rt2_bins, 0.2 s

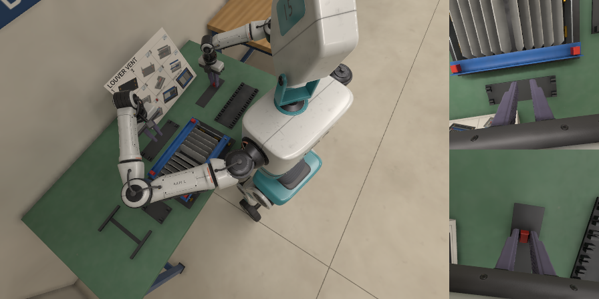R 577 -68 17, 0 0 -100, -96 -27 0, 22. L 441 371 153, 0 0 -100, -26 97 0, 24. Base. Camera -96 371 929, 33 -21 -92, -67 -74 -7

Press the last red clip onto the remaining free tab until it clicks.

0 128 128 128 128 128 128 255 128 128 128 128 128 128 207 128 128 128
